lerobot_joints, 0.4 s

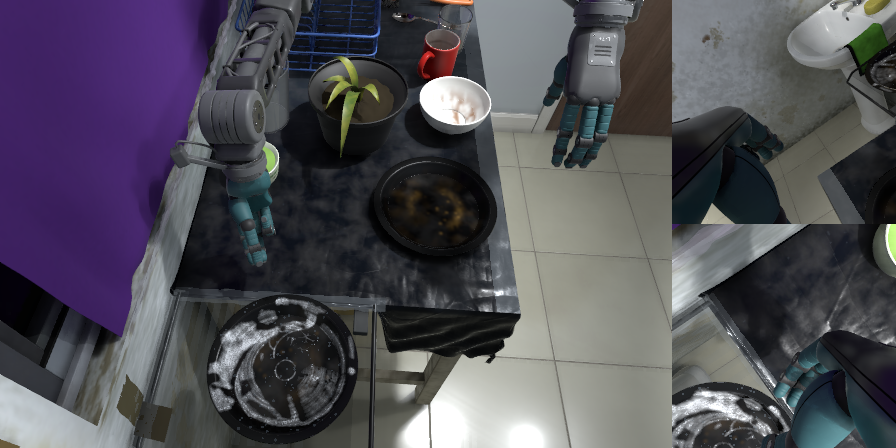R joints 23 8 1 73 15 -79 155, 645 -291 112, 77 31 -56, -52 -21 -83, 36, tips 15 21 125, 24 72 125, 6 72 125, -10 40 66. L joints 12 10 -23 123 -1 -96 25, 493 131 280, 0 0 -100, -100 0 0, 96, tips 15 12 123, 21 -106 124, 4 -106 125, -13 -107 122. Torso joints 468. Camera 1018 -136 777, -56 -5 -83, -9 100 1
{"right_j1.pos": 22.5, "right_j2.pos": 7.7, "right_j3.pos": 1.0, "right_j4.pos": 73.1, "right_j5.pos": 15.1, "right_j6.pos": -78.8, "right_j7.pos": 154.5, "right_grip.pos": 38, "right_thumb_x.pos": 15.0, "right_thumb_y.pos": 21.1, "right_thumb_z.pos": 124.6, "right_index_x.pos": 23.6, "right_index_y.pos": 72.3, "right_index_z.pos": 125.3, "right_middle_x.pos": 6.5, "right_middle_y.pos": 71.9, "right_middle_z.pos": 125.0, "right_ring_x.pos": -10.0, "right_ring_y.pos": 40.1, "right_ring_z.pos": 66.4, "left_j1.pos": 11.8, "left_j2.pos": 10.1, "left_j3.pos": -22.6, "left_j4.pos": 122.6, "left_j5.pos": -0.9, "left_j6.pos": -95.5, "left_j7.pos": 24.5, "left_grip.pos": 100, "left_thumb_x.pos": 15.0, "left_thumb_y.pos": 12.0, "left_thumb_z.pos": 123.1, "left_index_x.pos": 21.1, "left_index_y.pos": -105.7, "left_index_z.pos": 124.2, "left_middle_x.pos": 4.0, "left_middle_y.pos": -106.2, "left_middle_z.pos": 125.3, "left_ring_x.pos": -12.6, "left_ring_y.pos": -106.9, "left_ring_z.pos": 121.5, "t1.pos": 468.1}

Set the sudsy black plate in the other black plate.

{"right_j1.pos": 22.5, "right_j2.pos": 7.8, "right_j3.pos": 1.0, "right_j4.pos": 73.4, "right_j5.pos": 15.1, "right_j6.pos": -79.1, "right_j7.pos": 154.6, "right_grip.pos": 37, "right_thumb_x.pos": 15.2, "right_thumb_y.pos": 21.2, "right_thumb_z.pos": 123.9, "right_index_x.pos": 23.6, "right_index_y.pos": 71.9, "right_index_z.pos": 125.9, "right_middle_x.pos": 6.5, "right_middle_y.pos": 72.0, "right_middle_z.pos": 124.9, "right_ring_x.pos": -9.9, "right_ring_y.pos": 40.1, "right_ring_z.pos": 66.5, "left_j1.pos": 15.6, "left_j2.pos": 9.2, "left_j3.pos": -22.1, "left_j4.pos": 124.2, "left_j5.pos": 0.0, "left_j6.pos": -101.0, "left_j7.pos": 23.9, "left_grip.pos": 100, "left_thumb_x.pos": 15.0, "left_thumb_y.pos": 12.0, "left_thumb_z.pos": 123.1, "left_index_x.pos": 21.1, "left_index_y.pos": -105.7, "left_index_z.pos": 124.2, "left_middle_x.pos": 4.0, "left_middle_y.pos": -106.2, "left_middle_z.pos": 125.3, "left_ring_x.pos": -12.6, "left_ring_y.pos": -106.9, "left_ring_z.pos": 121.5, "t1.pos": 434.7}
